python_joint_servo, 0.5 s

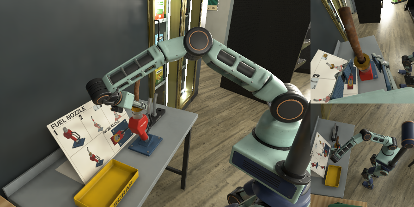R joints -33 57 34 69 111 -104 137, 519 279 284, 35 -73 -58, -90 -44 2, 71. Torso joints 379. Camera -152 719 720, 68 -56 -47, -64 -77 0
arm.servo_j([-0.573, 0.988, 0.595, 1.206, 1.934, -1.807, 2.388])
arm.gripper.move(0.071)
torso.move(0.379)

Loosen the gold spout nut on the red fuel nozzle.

arm.servo_j([-0.508, 0.838, 0.631, 1.535, 1.822, -1.596, 2.377])
arm.gripper.move(0.040)
